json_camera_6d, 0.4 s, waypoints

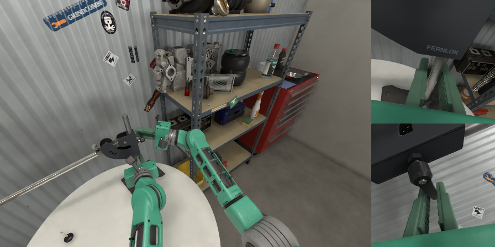R -205 32 606, -99 -15 -2, 14 -84 -53, 13. L -207 145 641, -41 -33 85, 90 -26 34, 17. Base. Camera 624, 0 -79 -61
{"right": {"position": [-0.205, 0.032, 0.606], "rotation": [-0.062, 0.523, -0.850, 0.140, -0.839, -0.526], "gripper": 0.013}, "left": {"position": [-0.207, 0.145, 0.641], "rotation": [-0.112, -0.907, -0.406, 0.905, -0.262, 0.336], "gripper": 0.017}, "base": [0.000, 0.000, 0.000]}

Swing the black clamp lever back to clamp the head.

{"right": {"position": [-0.203, 0.050, 0.617], "rotation": [-0.105, 0.262, -0.959, -0.030, -0.965, -0.260], "gripper": 0.000}, "left": {"position": [-0.208, 0.145, 0.641], "rotation": [-0.114, -0.906, -0.407, 0.903, -0.265, 0.337], "gripper": 0.000}, "base": [0.000, 0.000, 0.000]}
